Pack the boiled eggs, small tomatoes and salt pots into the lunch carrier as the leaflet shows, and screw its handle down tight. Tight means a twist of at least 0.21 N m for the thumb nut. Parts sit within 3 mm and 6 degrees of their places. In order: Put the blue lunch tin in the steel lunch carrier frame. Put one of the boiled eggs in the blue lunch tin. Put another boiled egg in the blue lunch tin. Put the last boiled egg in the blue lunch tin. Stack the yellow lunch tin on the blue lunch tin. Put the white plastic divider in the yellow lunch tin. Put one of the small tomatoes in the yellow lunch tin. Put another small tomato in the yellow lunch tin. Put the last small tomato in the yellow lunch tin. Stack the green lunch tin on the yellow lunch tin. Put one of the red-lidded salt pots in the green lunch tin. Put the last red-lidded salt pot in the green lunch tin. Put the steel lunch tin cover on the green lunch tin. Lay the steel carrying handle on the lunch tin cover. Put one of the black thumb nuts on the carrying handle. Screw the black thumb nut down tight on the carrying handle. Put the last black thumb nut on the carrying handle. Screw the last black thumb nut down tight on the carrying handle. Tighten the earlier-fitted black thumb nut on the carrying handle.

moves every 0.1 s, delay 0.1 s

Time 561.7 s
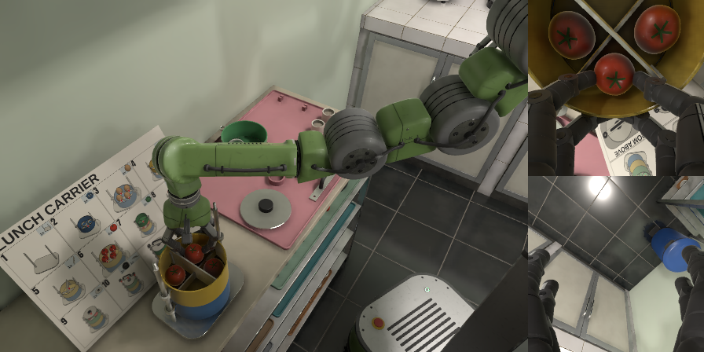C547 R676670529499600500401499488126t518426647i518574647m482574647r482426647e677626454 L457689372497600500401497488033t519523647i518474647m482493641r482506641e535621377

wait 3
Lt500492498i500513497m500502500r500498500
Lt500499500i500501500m500501500r500499500
Lt500501500i500499500m500499500r500501500
Lt500501500i500499500m500498500r500502500
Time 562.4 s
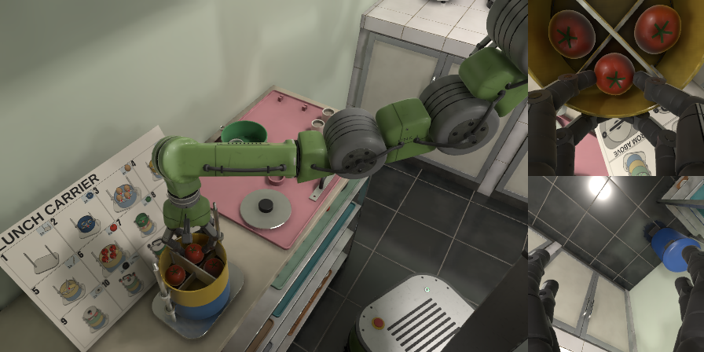C547 R676670529499600500401499488126t518426647i518574647m482574647r482426647e677626454 L456689372497600500401497487035t519524647i518473647m482493642r482507642e535621377

Lt500502500i500498500m500497500r500503500
hold
Li500500499
Li500502500
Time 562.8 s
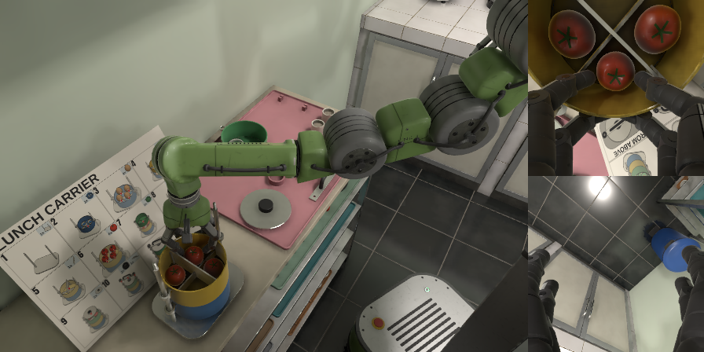C547 R676670529499600500401499488126t518426647i518574647m482574647r482426647e677626454 L457689372497600500401497487038t519525647i518471647m482491642r482509642e535621377

hold
Lt500501499i500502500
Li500502500
Li500502500
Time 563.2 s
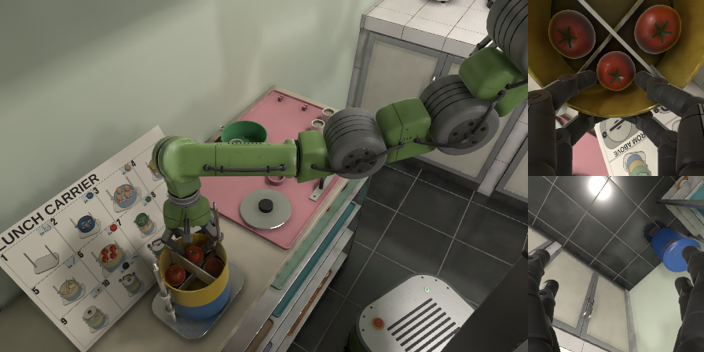C547 R676670529499600500401499488126t518426647i518574647m482574647r482426647e677626454 L457689372497600500401497487036t519526647i518473647m482490642r482510642e535621377

Lt500501500
L501498499t500496500i500505500m500489505r500511505
L501496499
L501493500t500496501m500491504r500509504
L502490500t500499500i500504499m500501500r500499500
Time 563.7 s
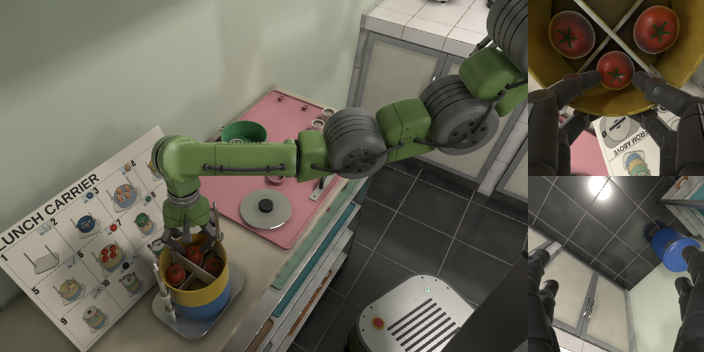C547 R676670529499600500401499488126t518426647i518574647m482574647r482426647e677626454 L456688372497600500401497487028t519522646i518478647m482481646r482519646e535621377

L502485500t500495498i500509497m500508497r500492497
L501480500t500499500i500501500m500499500r500501500
L501476500i500498501
L501472499500500498500
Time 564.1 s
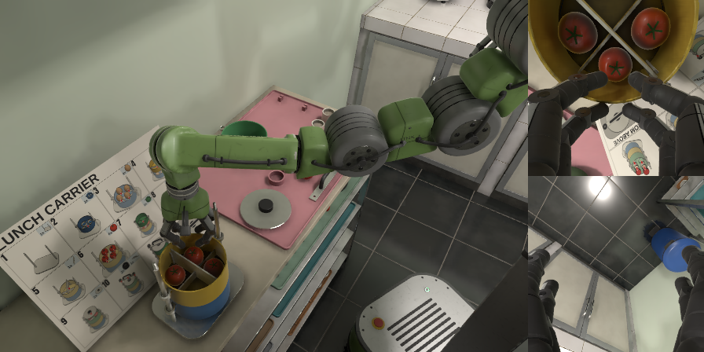C547 R676670529499600500401499488126t518426647i518574647m482574647r482426647e677626454 L456682372497600500401497487021t519520646i518483646m482484645r482516645e536620377

L501473499501500497500
L501477499501500497500i500499500
L502486499
L501492500
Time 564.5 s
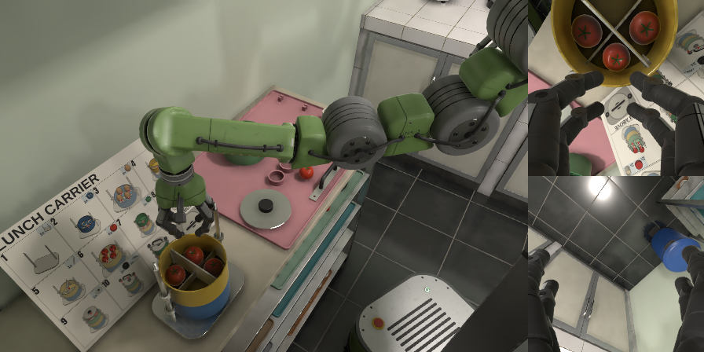C547 R676670529499600500401499488126t518426647i518574647m482574647r482426647e677626454 L456672372500600500401500487025t519521647i518480647m482480646r482520646e534615377

hold
hold
hold
L502484500
L502469501
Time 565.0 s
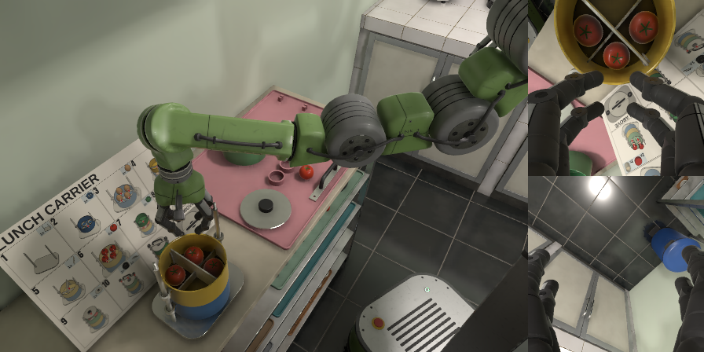C547 R676670529499600500401499488126t518426647i518574647m482574647r482426647e677626454 L457672372500600500401500487025t519521647i518480647m482480646r482520646e533614377

L504458503
L508458506500499500500t500502500i500497500m500497500r500503500
L511464509500495500500t500508500i500492500m500491500r500509500
L512473512500490499500t500513500i500487500m500487500r500513500
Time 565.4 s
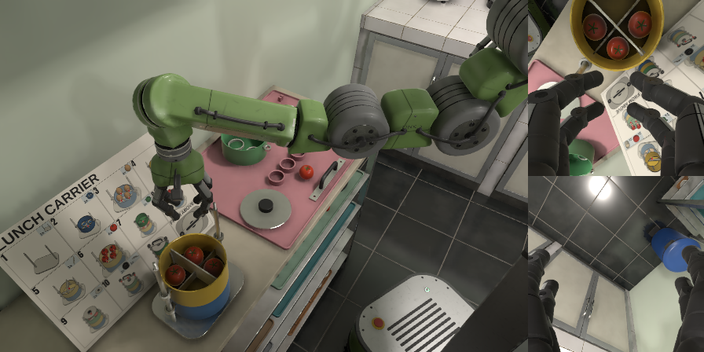C547 R676670529499600500401499488126t518426647i518574647m482574647r482426647e677626454 L458657373499600500401499487026t519521647i518479647m482479646r482521646e534608377

L514480515500485499500m500489500r500511500
L515484517500483500500
L517488519500482500500
L520490521500481499500
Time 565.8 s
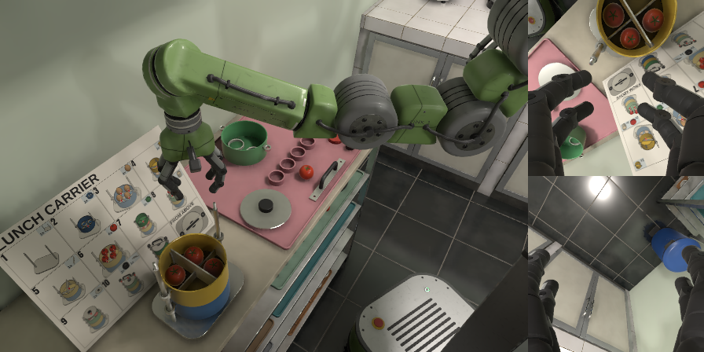C547 R676670529499600500401499488126t518426647i518574647m482574647r482426647e677626454 L463648379499600500405499469050t519534647i518467647m482467646r482533647e538606380

L522491522500481499500
L523491523500481500500
L522492523500481500500
L521493523500481499500
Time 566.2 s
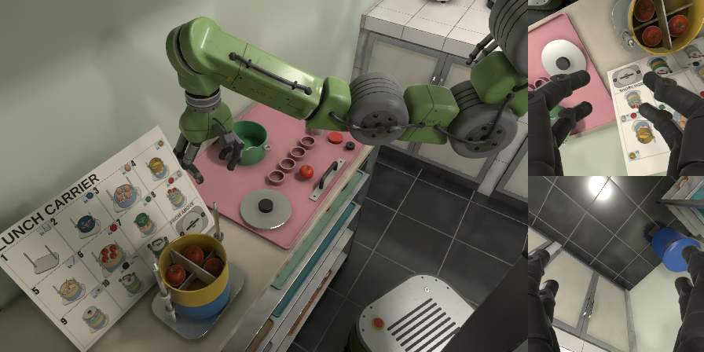C547 R676670529499600500401499488126t518426647i518574647m482574647r482426647e677626454 L471644389499600500417499444052t519534647i518466647m482466646r482534647e544607384

L520495522500481499500
L520496521500481499500
L520498521500481500500
L520499520500481500500
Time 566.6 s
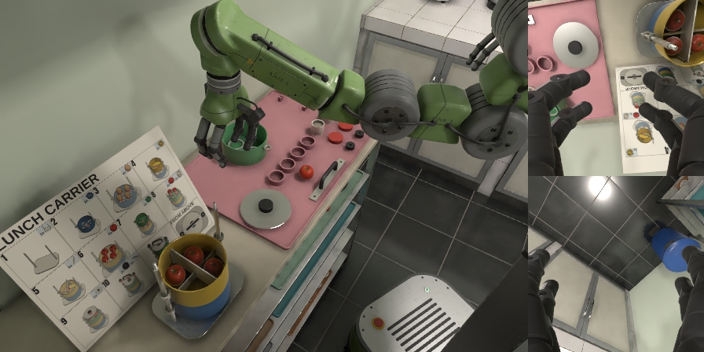C547 R676670529499600500401499488126t518426647i518574647m482574647r482426647e677626454 L479642398499600499435498424052t519534647i518466647m482466646r482534647e550608387

L520502519500481499500
L520505519500481499500
L521508521500482499500
L522512524500482500500
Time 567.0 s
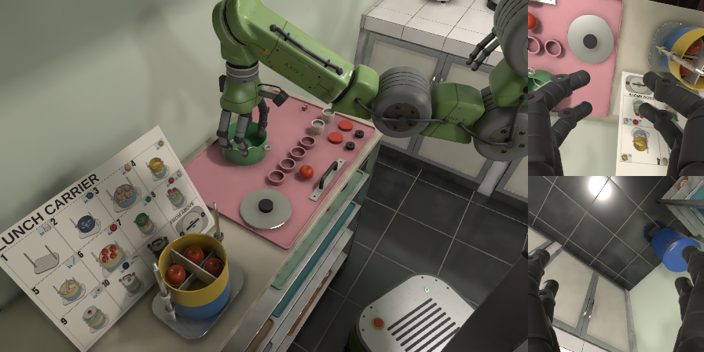C547 R676670529499600500401499488126t518426647i518574647m482574647r482426647e677626454 L486643407499600498458498409052t519534647i518466647m482466646r482534647e556609390

L523517525500482500500
L523523524500481500500
L524528523500481500500e515522504
L524531522500481500500e517519503
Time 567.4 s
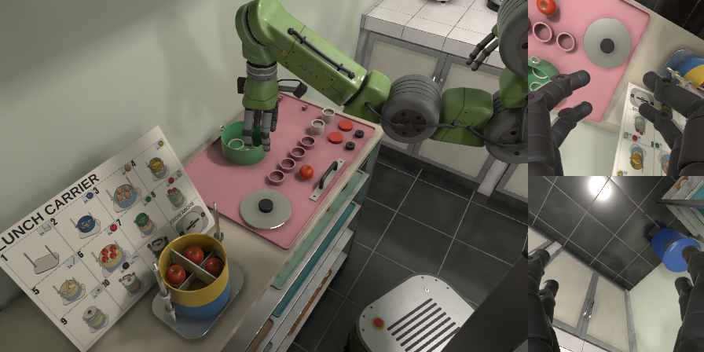C547 R676670529499600500401499488126t518426647i518574647m482574647r482426647e677626454 L495650417499600497484497401052t519534647i518466647m482466646r482534647e563615393

Re500500501 L523534522501481500500e516519502
L521535522501481500500
Re500498500 L520535522500481500500e511521503
L520535522500481500500
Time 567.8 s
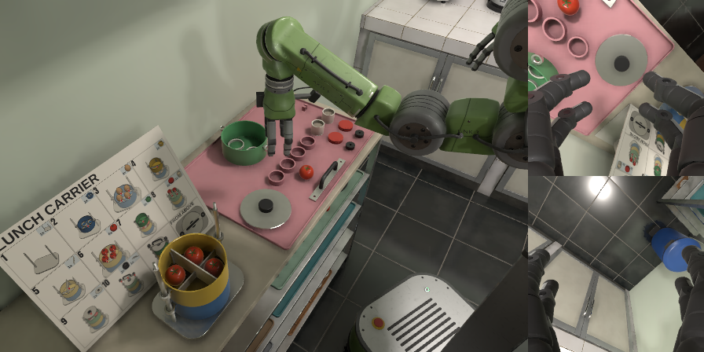C547 R676670529499600500401499488126t518426647i518574647m482574647r482426647e677626454 L504664427500600497511497401052t519534647i518466647m482466646r482534647e569624394

L520536522501481500500
L520536523501481500500
L520537522500481500500
L520537520500481500500
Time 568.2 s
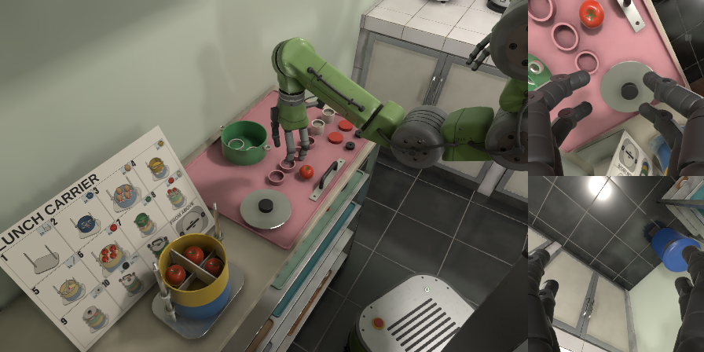C547 R676670529499600500401499488126t518426647i518574647m482574647r482426647e677626454 L512679437501600497537497407052t519534647i518466647m482466646r482534647e573633395

L520535518501482500500
L518531517501484500500
L515525514501487500500
L510518512501491500500
